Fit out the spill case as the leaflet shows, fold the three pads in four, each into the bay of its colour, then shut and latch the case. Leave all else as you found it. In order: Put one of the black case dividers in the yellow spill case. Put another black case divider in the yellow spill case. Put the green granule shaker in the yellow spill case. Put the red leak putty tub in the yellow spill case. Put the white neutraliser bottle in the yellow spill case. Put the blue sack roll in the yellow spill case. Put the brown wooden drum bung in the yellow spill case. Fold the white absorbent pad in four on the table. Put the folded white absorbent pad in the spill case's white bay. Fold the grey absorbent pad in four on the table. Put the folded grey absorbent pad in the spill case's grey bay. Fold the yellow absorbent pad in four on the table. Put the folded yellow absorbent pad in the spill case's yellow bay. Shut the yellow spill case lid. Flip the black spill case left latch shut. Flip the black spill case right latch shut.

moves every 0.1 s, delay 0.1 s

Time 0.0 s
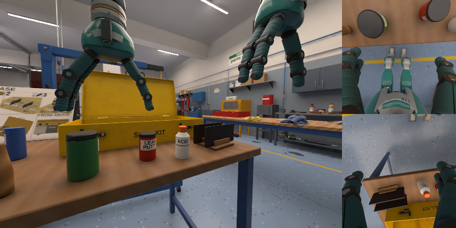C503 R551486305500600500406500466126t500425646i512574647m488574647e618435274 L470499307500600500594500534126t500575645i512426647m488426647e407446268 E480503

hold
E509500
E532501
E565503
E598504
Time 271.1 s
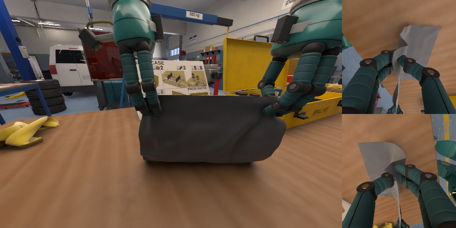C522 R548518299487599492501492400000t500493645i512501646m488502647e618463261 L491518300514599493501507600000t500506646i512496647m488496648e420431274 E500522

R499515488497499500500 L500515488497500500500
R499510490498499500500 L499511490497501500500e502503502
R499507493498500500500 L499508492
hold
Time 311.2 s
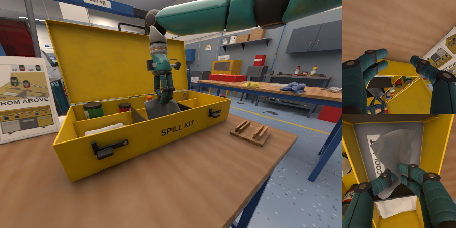C522 R493528351509599488556485418000t500490645i512505646m488504646e555469324 L408512264498591542416475548040t500529646i512472647m488472646e393431171 E465522

hold
hold
hold
hold
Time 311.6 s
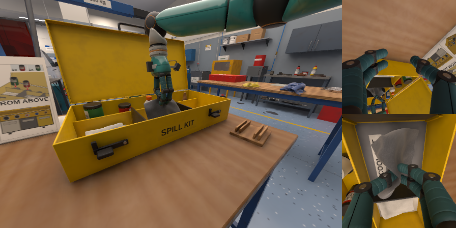C522 R493529351508599489556487418000t500490645i512505646m488504646e555469324 L408512264498591542416475548040t500529646i512472647m488472646e393431171 E465522

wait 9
R502492498
R505482495
R507472491
R507467489501500501500
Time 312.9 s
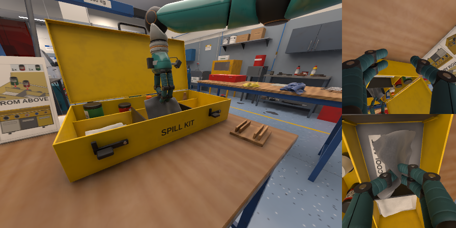C522 R494525350508599489556487418000t500490645i512505646m488504646e557467324 L408512264498591542416476548040t500529646i512472647m488472646e393431171 E465522

R507464489
R507464489501500500500
R508466487501501500500
R510469483501500501500e516482496
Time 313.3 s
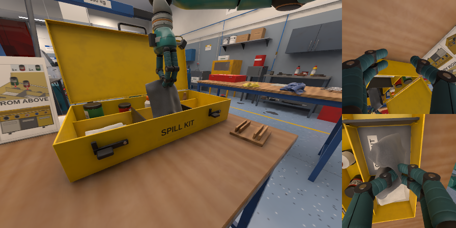C522 R497510346507599491556489418000t500490645i512505646m488504646e562460324 L408512264498591542416476548040t500529646i512472647m488472646e393431171 E465522

R512471480501500501500
R513474478501500501500
R515484476
R518494474
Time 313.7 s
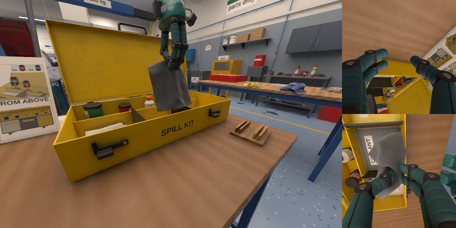C522 R502497337505600494556492417000t500490645i512505646m488504646e570453322 L408512264498591542416476548040t500529646i512472647m488472646e393431171 E465522

R518500473498500499500
R517503473
R517506473498500499500e519497494
R516510476498500499500
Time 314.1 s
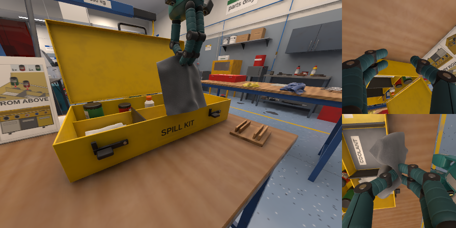C522 R510496325506600493556491417000t500490645i512505646m488504646e579452320 L408512264498591542416476548040t500529646i512472647m488472646e393431171 E465522

R510519485497500498500
R504528494496500497500
R502532500495500497500
R501533503496500498500
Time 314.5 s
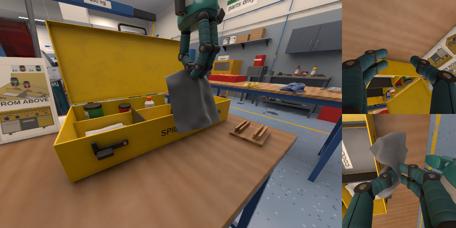C522 R514503318508599490555487418000t500490645i512505646m488504646e584455319 L408512264498591542416475548040t500529646i512472647m488472646e393431172 E465522

R499532505496500498500
R496528508496500498500
R492520512497500498500e486508505
R490513516498500498500
